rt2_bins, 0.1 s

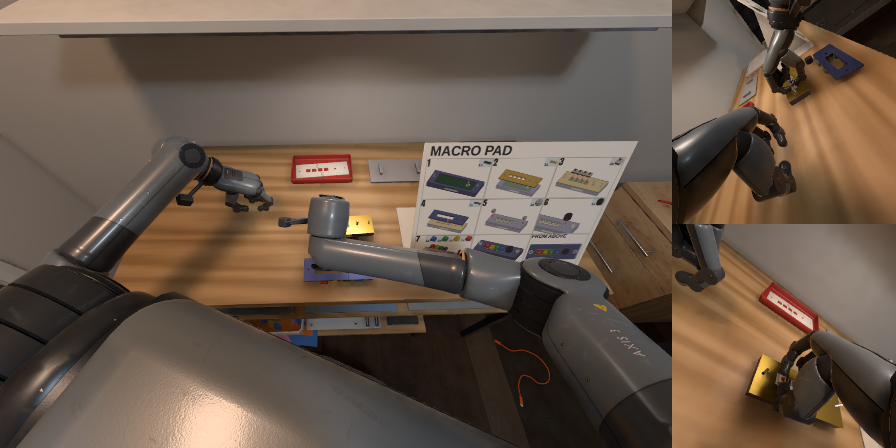R 461 191 21, -1 2 -100, 96 28 0, 1, tips 17 32 108, 25 57 109, 6 44 67, -13 41 60. L 420 383 50, 0 0 -100, -59 81 0, 10, tips 17 -28 107, 26 -65 109, 6 -43 74, -13 -40 66. Head 22 56. Camera 116 27 596, 52 21 -83, 37 -93 0

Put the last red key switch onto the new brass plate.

0 128 128 128 128 128 128 255 128 126 129 128 129 129 128 128 128 128 128 128 128 128 128 128 128 128 228 128 128 128 128 128 128 128 128 128 128 128 128 128 128
